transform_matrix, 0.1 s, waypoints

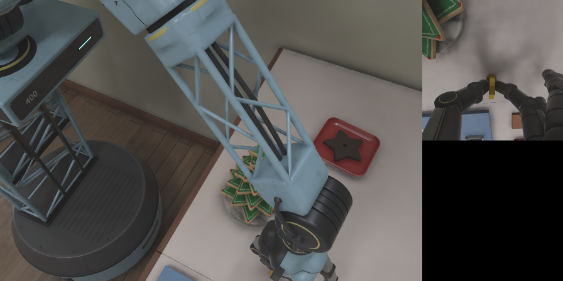R 800 -151 47, 0 0 -100, 98 -21 0, 5, tips 0 -17 175, 30 100 174, 0 11 177, -30 99 174. Camera 746 -380 759, -23 54 -81, 92 39 0
matrix: 0.212 0.977 0.001 0.800 0.977 -0.212 -0.004 -0.151 -0.004 0.001 -1.000 0.047; gripper: 0.005; thumb: 0.000 -0.017 0.175; index: 0.030 0.100 0.174; middle: 0.000 0.011 0.177; ring: -0.030 0.099 0.174

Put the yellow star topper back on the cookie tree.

matrix: 0.212 0.977 0.001 0.801 0.977 -0.212 -0.004 -0.151 -0.004 0.001 -1.000 0.053; gripper: 0.000; thumb: 0.000 -0.009 0.173; index: 0.030 0.096 0.176; middle: 0.000 -0.001 0.172; ring: -0.030 0.095 0.176
